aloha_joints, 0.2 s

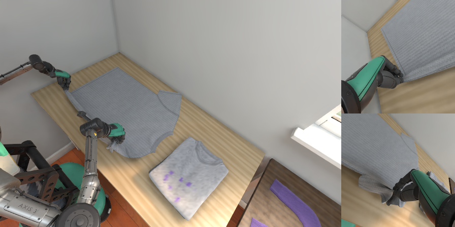R joints 42 68 -65 126 38 -68 62, 395 -215 112, -15 0 -99, 99 1 -15, 0, tips 16 40 125, 22 52 126, 8 52 127, -12 47 122, -28 49 109. L joints 2 32 -3 108 28 -79 13, 434 304 64, -20 -1 -98, -98 -1 20, 0, tips 15 -38 125, 22 -51 126, 4 -49 124, -12 -47 122, -27 -49 109. Torso joints 347. Base. Camera 208 -628 887, 52 32 -79, 64 -76 11
[0.042, 0.565, -0.061, 1.888, 0.490, -1.381, 0.236, 0.00, 0.015, -0.038, 0.125, 0.022, -0.051, 0.126, 0.004, -0.049, 0.124, -0.012, -0.047, 0.122, -0.027, -0.049, 0.109, 0.742, 1.193, -1.134, 2.202, 0.668, -1.178, 1.079, 0.00, 0.016, 0.040, 0.125, 0.022, 0.052, 0.126, 0.008, 0.052, 0.127, -0.012, 0.047, 0.122, -0.028, 0.049, 0.109, 0.347, 0.000, 0.000, 0.000]

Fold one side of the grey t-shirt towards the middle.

[0.128, 0.560, -0.089, 1.824, 0.508, -1.438, 0.225, 0.00, 0.019, -0.073, 0.108, 0.019, -0.031, 0.117, 0.005, -0.043, 0.121, -0.012, -0.047, 0.122, -0.027, -0.050, 0.109, 0.797, 1.132, -1.108, 2.118, 0.754, -1.218, 1.002, 0.00, 0.019, 0.073, 0.109, 0.019, 0.032, 0.117, 0.005, 0.039, 0.120, -0.012, 0.048, 0.122, -0.028, 0.050, 0.109, 0.347, 0.000, 0.000, 0.000]
